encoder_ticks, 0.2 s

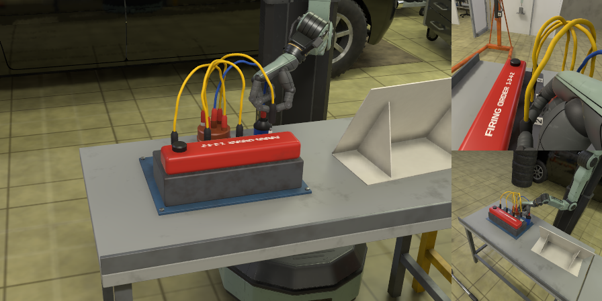R joints 23 -9 125 -28 -80 78, 467 -249 184, 47 -5 -88, -9 -100 1, 5, tips 22 38 129, 24 70 130, 8 54 75, -13 52 68. Torso joints 736. Base. Camera 1908 -669 843, -87 18 -46, 19 98 2
2305,1944,3470,1727,1142,2935,5,22,38,129,24,70,130,8,54,75,-13,52,68,736,0,0,2048

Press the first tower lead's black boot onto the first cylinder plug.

2305,1941,3465,1727,1150,2939,0,24,51,122,27,58,124,8,54,75,-13,52,68,736,0,0,2048
